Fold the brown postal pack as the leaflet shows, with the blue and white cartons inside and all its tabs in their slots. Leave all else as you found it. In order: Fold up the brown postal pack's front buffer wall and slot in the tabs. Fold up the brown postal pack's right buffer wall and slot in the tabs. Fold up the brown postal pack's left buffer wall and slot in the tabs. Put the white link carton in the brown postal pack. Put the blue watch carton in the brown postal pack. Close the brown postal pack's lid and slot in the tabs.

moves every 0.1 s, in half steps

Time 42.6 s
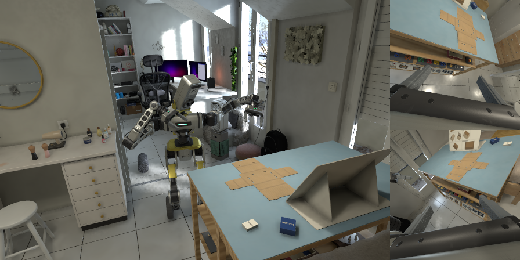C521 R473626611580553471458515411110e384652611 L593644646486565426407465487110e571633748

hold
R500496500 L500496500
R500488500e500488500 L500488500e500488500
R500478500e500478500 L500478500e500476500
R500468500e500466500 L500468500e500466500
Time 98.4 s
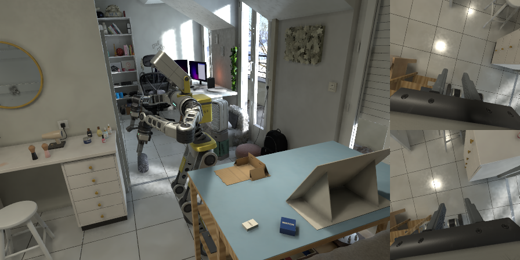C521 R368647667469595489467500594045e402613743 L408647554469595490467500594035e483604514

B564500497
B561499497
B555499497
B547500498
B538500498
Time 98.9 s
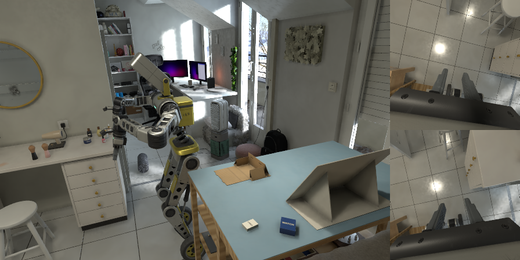C521 R339648659470595490468500595045e373613733 L378648545469595490468500595035e451604504

B527500499
B515500499
B505500501
B502500505
B506500512
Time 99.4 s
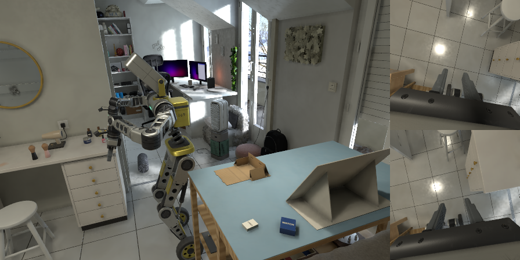C521 R334647656469595489467500594045e365613730 L373647543469595490467500594035e444604502

B511500519
B515501526
L501500498 B518501533
R501500498 B522501539
B525501545
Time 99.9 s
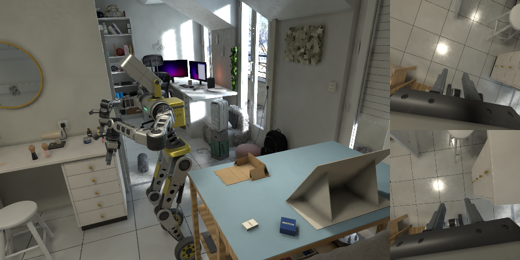C521 R323647638471595486456500590045e347613717 L376647530470594486456500590035e451604499

B528501551
B531501556
B533502561
R499500497 B536502565
L501500498 B538502569
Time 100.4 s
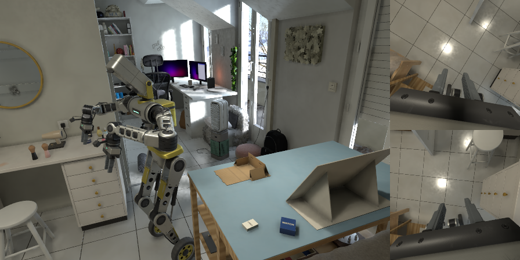C521 R308647601475595480437500577045e315613686 L385647509474594480437500577035e464604495

B540503573
B541503577
L503500500500498500500 B543503579
B544503581
B545504582
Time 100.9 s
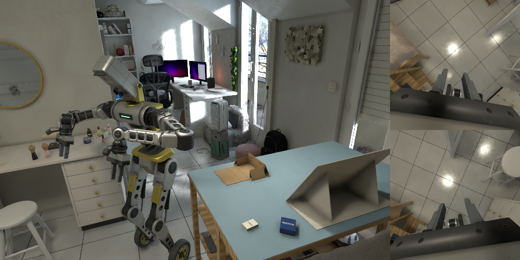C521 R303648550482595473417500555045e285613634 L403647485482595473416500554035e483604495

B546504583
B546504584
B545503584
B545503583
B544503581
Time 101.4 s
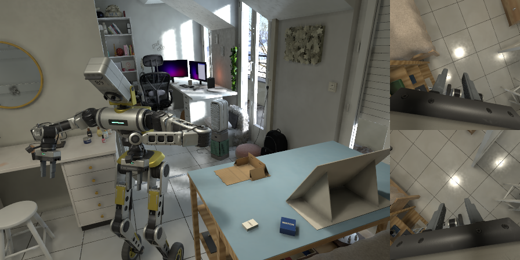C521 R314647497491595469403500526045e270613570 L430647466491594468403500525035e502604501

B543503579
B542503577
L500500500 B541503574
B539503571
R500500500 B536502567
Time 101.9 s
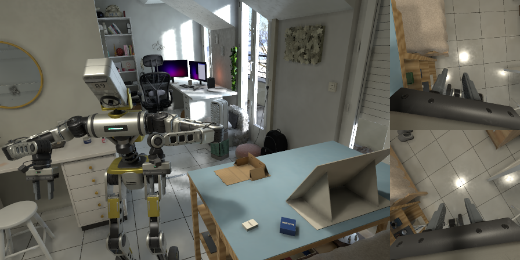C521 R338648454500595468400500498045e275613511 L458647457501595467400500497035e517604511

B533502562
B531502557
B529501552
B526501547
L498500500 B522501540
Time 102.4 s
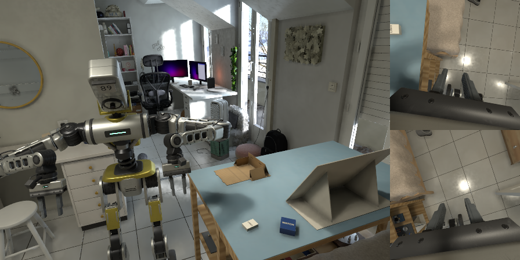C521 R361648428507595469402500478045e290613470 L478647456507595468403500477035e526604521

B518501534
B515500528
R498500501 B512500522
B508500514
R498500501 L498500499500502500500 B504500507
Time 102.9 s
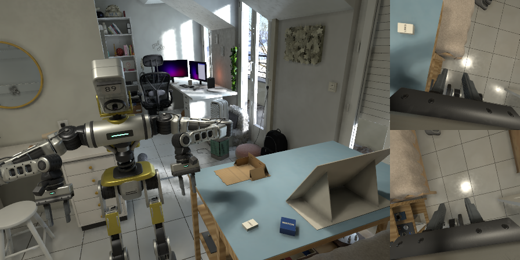C521 R373648420510595469405500470045e299613453 L487647456510595469405500469035e530604526

hold
hold
hold
hold
L544506493498488499540
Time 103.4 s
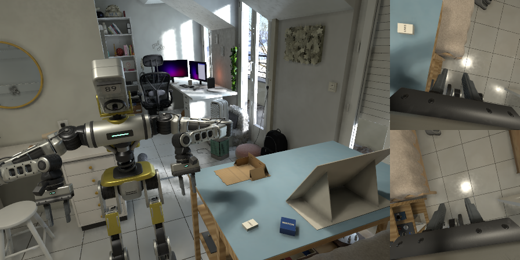C521 R372648420510595469405500469045e299613453 L487648456510594469405500469035e530604526

L586510485497476497540
L604512482497470497540
L604512482497470497524
L603512484497472497500
L603514484495472494500
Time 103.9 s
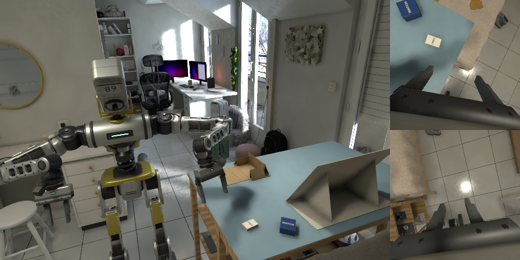C521 R373648420510595469405500469045e299613453 L516651452521593470417501444098e530604535

L601514483495472494500
L601512483497470495500
L601510483497470497500
L601512483495472496500
L601514483495472494500e498502485
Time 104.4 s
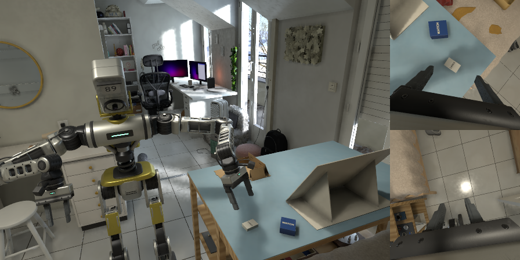C521 R373648420510595469405500469045e299613453 L544655447532591475435501424098e530605534

L600514482495472494500e497500474
L600516482495470494500
L600522482495470496500
L598528482495472496500
L588528485497474495500
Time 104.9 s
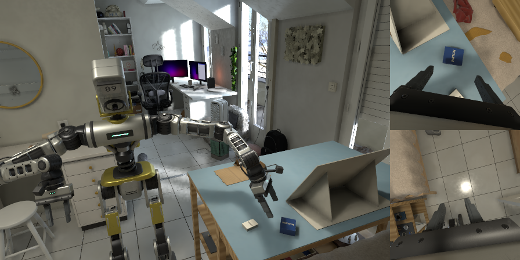C521 R373648420510595469405500469045e299613453 L571661443541589482459500409098e529608524

L553518491499484498500
hold
L501498498499500498500
hold
hold
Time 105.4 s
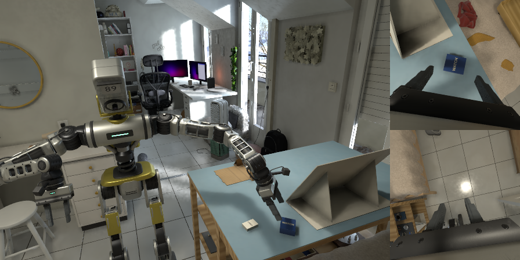C521 R373648420510595469405500470045e299613453 L576662443543589483463500407098e528609520

hold
hold
L512530493
L526558489
L527562487500502500500
L524552491
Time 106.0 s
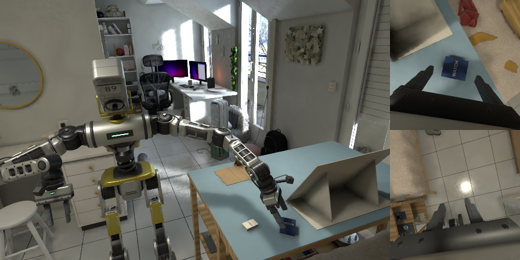C521 R373648420510595469405500469045e299613453 L580672441543589483462500407098e525612515

L522546490
L519542491
L512526493
L505508497500500500500
hold
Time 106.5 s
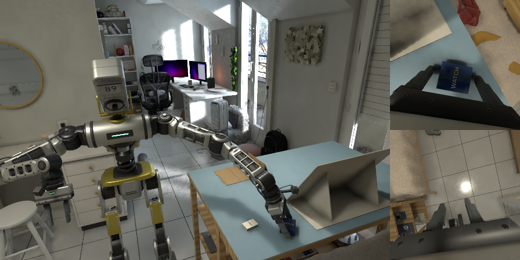C521 R373648420510595469405500469045e299613453 L584680439543589483462500407098e522616507

L498498499
hold
hold
L500500500500500500463
hold
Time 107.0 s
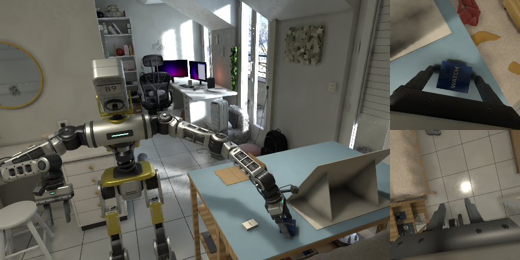C521 R373648420510595469405500470045e299613453 L584680439543589483462500407097e522616508

hold
hold
L500494500
L495460503500500500493
L488420505500500500504
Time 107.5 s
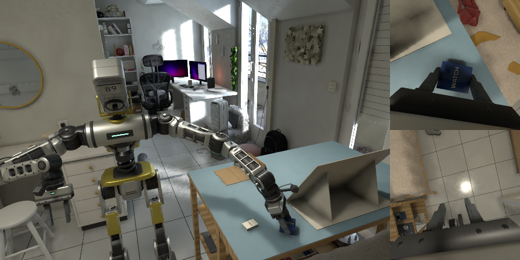C521 R373648419510595469405500470045e299613453 L584677439543589483462500408065e523615509

L485404508
L478410510500504500500
L460430515500510500500
L440452526499516502500
L420472534499522502500
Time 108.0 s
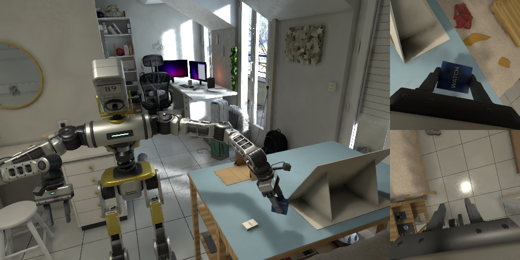C521 R373648420510595469405500470045e299613453 L574656443542589479456500410066e529607523

L408486541502526501500
L401492543502528501500
L399492542501530502500
L399492542499530502500
L399492542499528502500
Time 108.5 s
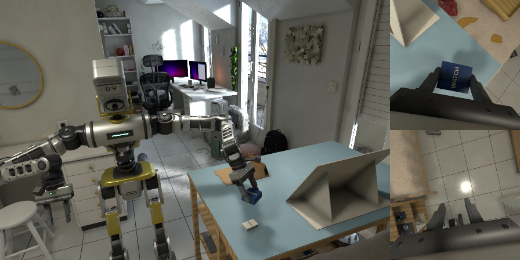C521 R373648420510595469405500469045e299613453 L548652454535588469434500425066e531603543

L399494542501528502500
L400492540502530501500
L399492542502530501500
L406492540501528502500
L440496524499518502500
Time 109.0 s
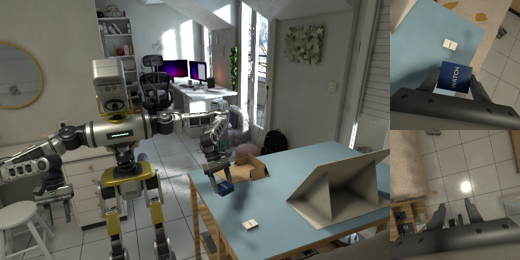C521 R373648420510595469405500470045e299613453 L521650465526589462416500445066e529599555

L479500508
hold
hold
hold
B498500496
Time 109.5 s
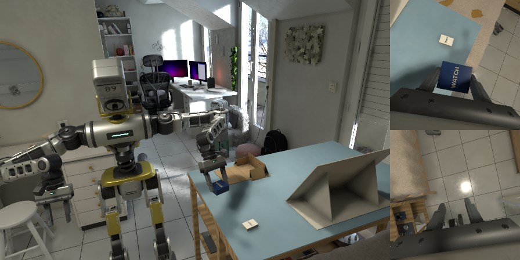C521 R373648420510595469405500469045e299613453 L519650466524589461415500447066e529599556

B494500490
B490500483
B486500477
L498498499 B482501470
B479501463
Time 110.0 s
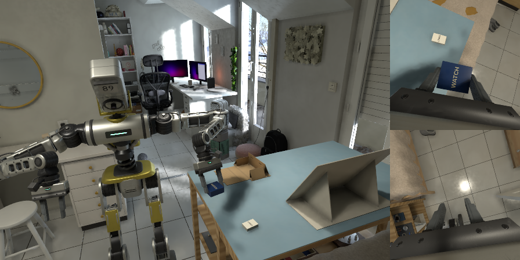C521 R363648428507595469403500476045e292613466 L512650463521589459411500454066e528599552

R498500502 B475501457
R498500502 B472501452
L498500500 B469501446
B466502441
B463502436
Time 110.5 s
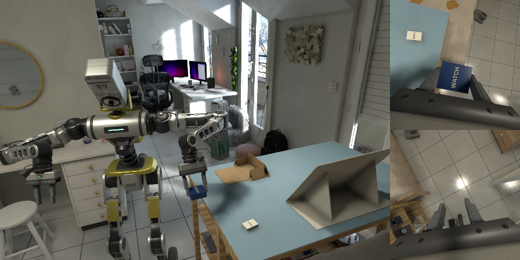C521 R339648452501595468400500495045e277613503 L492650458513589456404500472066e526599542

B460503432
L500498500 B458503428
L500498500 B456503424
R498500500 B455503422
B454503420
